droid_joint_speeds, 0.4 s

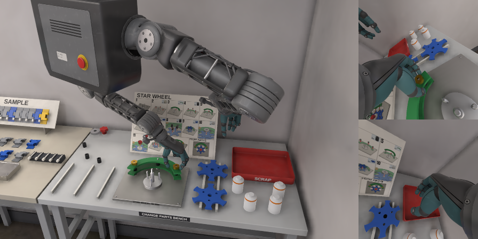R joints -15 77 -26 130 15 -49 68, 380 -319 211, 0 0 -100, 100 0 0, 40, tips 15 19 125, 24 74 125, 6 74 125, -10 40 66. L joints 24 10 -96 93 -1 -52 43, 211 -168 66, 0 0 -100, -51 86 0, 41, tips 15 -19 124, 24 -75 125, 7 -75 125, -10 -41 64. Torso joints 638. Base. Camera -622 -822 860, 70 53 -48, 60 -80 0

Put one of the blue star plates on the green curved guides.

[0.03, 0.04, -0.08, -0.08, 0.07, 0.26, -0.25, 0.27, 0.000, -0.048, 0.000, 0.000, 0.046, 0.000, 0.000, 0.046, 0.000, 0.000, 0.000, 0.000, 0.00, 0.07, 0.04, 0.21, -0.01, -0.16, 0.02, 0.59, 0.000, 0.000, 0.000, 0.000, 0.000, 0.000, 0.000, 0.000, 0.000, 0.000, 0.000, 0.000, 0.000, 0.000, 0.000, 0.000]
